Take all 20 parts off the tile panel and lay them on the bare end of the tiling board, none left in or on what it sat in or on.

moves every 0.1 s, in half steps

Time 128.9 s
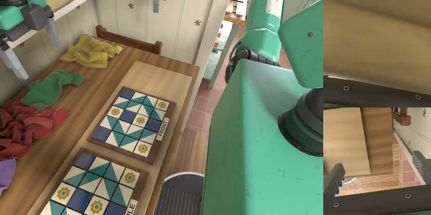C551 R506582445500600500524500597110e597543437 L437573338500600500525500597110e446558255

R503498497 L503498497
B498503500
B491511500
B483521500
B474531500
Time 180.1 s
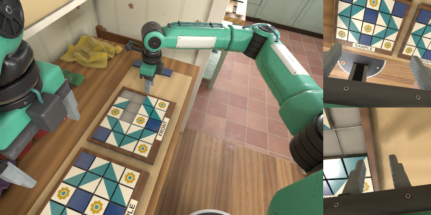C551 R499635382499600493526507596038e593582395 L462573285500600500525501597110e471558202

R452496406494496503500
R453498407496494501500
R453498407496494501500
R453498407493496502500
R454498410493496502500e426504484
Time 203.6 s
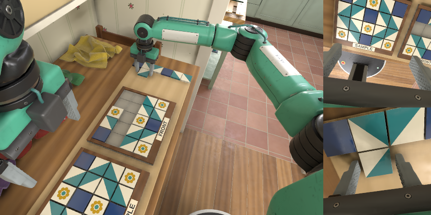C551 R492644415500600500595500467057e584584394 L462573285500600500525500597110e471558201

R501470496
R498460487
R493456476
R485468455e484488499
R476482435
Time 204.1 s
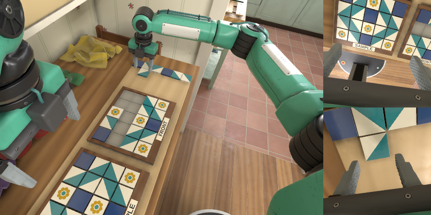C551 R490636410500600500595500467057e583582394 L463573285500600500525500597110e471558201

R469492417
R466496406
R466496403
R466498403e457500492
R466498403e452500489
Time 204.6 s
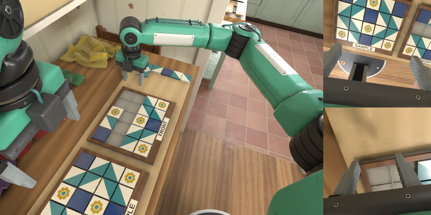C551 R481635387500600500595500467057e575582393 L462573285500600500525500597110e471558201

R466496403e450502488
R466498403e445500485
R465498404
R469502411
R475506425
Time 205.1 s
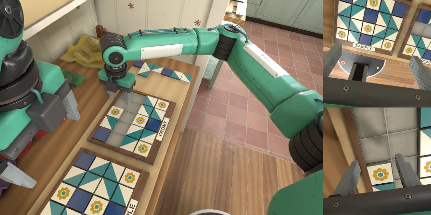C551 R472635362500600500595500467057e562582389 L462573285500600500525500597110e471558201

R484512448
R490514465
R497510483
hold
hold
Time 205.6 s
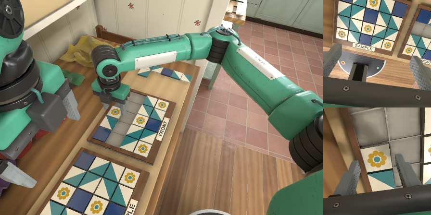C551 R469638354500600500595500467057e557584387 L462573285500600500525500597110e471558202

hold
R501510499
R501522499
R501518499
hold
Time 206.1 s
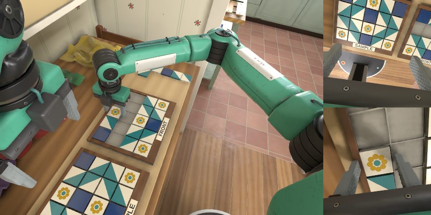C551 R469641354500600500595500467057e557585387 L463573285500600500525500597110e471558201

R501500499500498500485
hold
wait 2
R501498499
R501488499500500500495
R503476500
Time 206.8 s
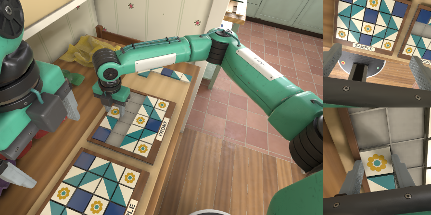C551 R469641354500600499595500468045e557585387 L462573285500600500525500597110e471558202

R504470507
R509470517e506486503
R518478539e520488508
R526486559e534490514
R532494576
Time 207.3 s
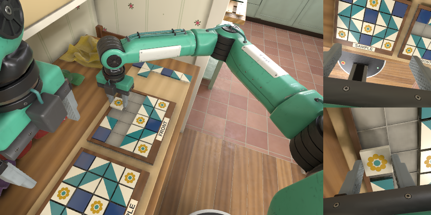C551 R472635362500600499595500468046e563582389 L462573285500600500525500597110e471558201

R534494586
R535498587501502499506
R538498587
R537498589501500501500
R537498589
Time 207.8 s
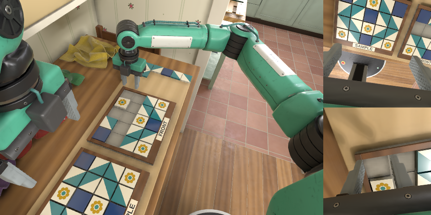C551 R481635387500600500595500468042e575582393 L462573285500600500525500597110e471558201

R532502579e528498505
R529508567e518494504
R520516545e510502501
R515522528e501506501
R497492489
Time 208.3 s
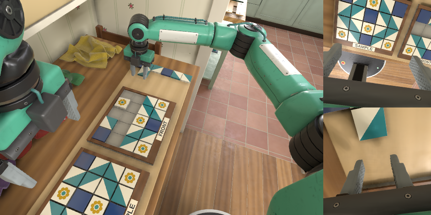C551 R488639403500600500595500468042e582582394 L462573285500600500525500597110e471558201

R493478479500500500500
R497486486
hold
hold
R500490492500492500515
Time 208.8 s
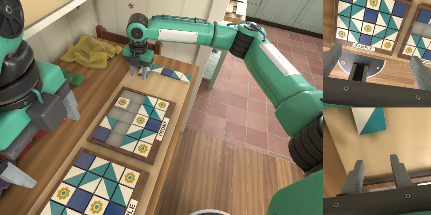C551 R487637400500600499595500468042e581582394 L463573285500600500525500597110e471558201

R496484482500480500500
R490486468499462499500
R487494456499444499500
R481498445496428499500
R479498438496420499500
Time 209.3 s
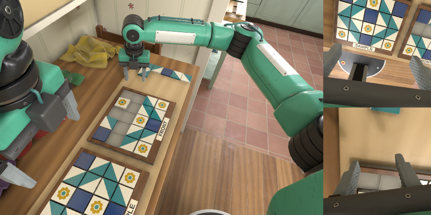C551 R484635391501600498600499509057e577582393 L462573285500600500525500597110e471558201

R478498434496416499500e460496492
R476496435496416499500
R476496435496416499500
R479498435496416499500
R481500442496424499500
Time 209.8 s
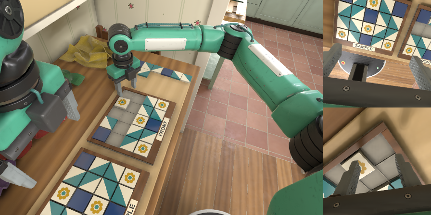C551 R477635375505600497564499576057e567582391 L462573285500600500525500597110e471558201

R482504449497434500500
R488508463499454499500e473502490
R494510477500472500500e479498493
R497506489500486500500
hold
